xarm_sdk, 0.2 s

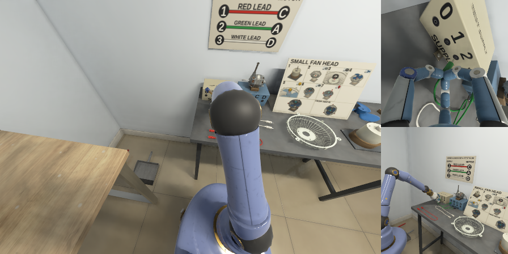R 676 92 843, 75 -2 -66, 31 -88 37, 2, tips 0 -10 133, 5 3 130, -8 6 133. Base. Camera 16 164 1351, 64 11 -76, 17 -99 0
arm.set_servo_cartesian([676.0, 92.5, 843.1, 150.8, -40.4, 39.5])
arm.set_gripper_position(11)
arm.move_thumb(0.0, -10.5, 132.6)
arm.move_index(5.4, 2.7, 130.3)
arm.move_middle(-7.9, 6.4, 133.3)
base.move(0.0, 0.0, 0.0)

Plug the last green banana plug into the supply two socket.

arm.set_servo_cartesian([677.2, 92.2, 840.8, 150.8, -40.4, 38.3])
arm.set_gripper_position(0)
arm.move_thumb(0.0, -7.2, 130.8)
arm.move_index(4.0, 2.2, 129.7)
arm.move_middle(-2.4, 1.3, 129.1)
